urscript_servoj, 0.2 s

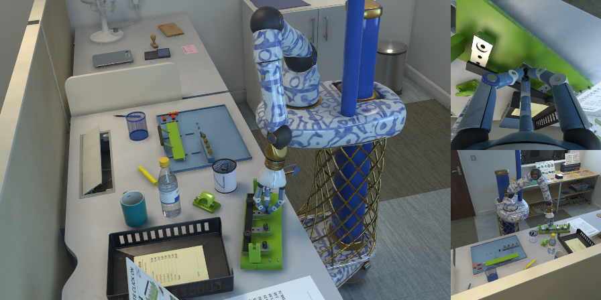R joints -47 47 18 118 -68 22 45, 293 360 70, 19 4 -98, 21 97 8, 9, tips 0 -13 146, 11 6 147, -12 6 147. Torso joints 593. Base. Camera 635 1588 1106, -15 -83 -54, -97 22 -6
servoj([-0.8172, 0.8171, 0.3056, 2.0519, -1.1825, 0.3866, 0.7921])
rq_move(238)
set_thumb([0.000, -0.013, 0.146])
set_index([0.011, 0.006, 0.147])
set_middle([-0.012, 0.006, 0.147])
set_torso([0.593])
set_base([0.000, 0.000, 0.0000])

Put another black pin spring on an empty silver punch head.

servoj([-0.8080, 0.8214, 0.3138, 2.0518, -1.1738, 0.3882, 0.7794])
rq_move(255)
set_thumb([0.000, -0.010, 0.145])
set_index([0.006, 0.003, 0.144])
set_middle([-0.005, 0.003, 0.144])
set_base([0.000, 0.000, 0.0001])
